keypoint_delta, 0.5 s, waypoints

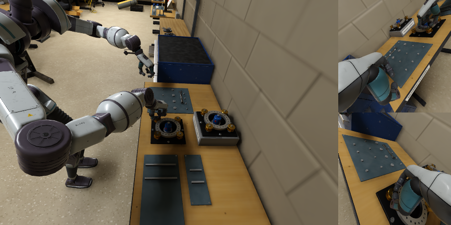R -7 704 730, -1 100 0, 80 1 60, 0, tips 24 44 134, 27 71 135, 9 56 79. L -117 649 1124, 0 100 0, -93 0 37, 9, tips 24 -37 133, 27 -79 135, 8 -54 93. Base. Camera 1554, 6 66 75, 100 -8 0

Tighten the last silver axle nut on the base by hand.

R498500500496500505512500493t501509496i501493496m500500500 L501501500503499500495499503t500501500i500499500m500500500 B499500500
